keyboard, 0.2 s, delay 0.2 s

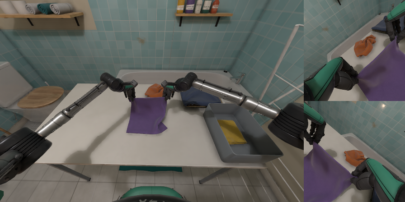R 86 449 477, -17 99 -3, -26 -1 97, 0, tips 15 43 124, 22 51 126, 4 47 126, -12 47 122, -28 49 109. L -118 449 476, 14 99 -4, -22 -1 -98, 0, tips 13 -38 124, 22 -48 125, 5 -48 126, -12 -47 122, -28 -48 109. Base. Head 0 41. Camera 573, 0 70 71, 100 0 0

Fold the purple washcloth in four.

R> d1 w14 L> d1 w14
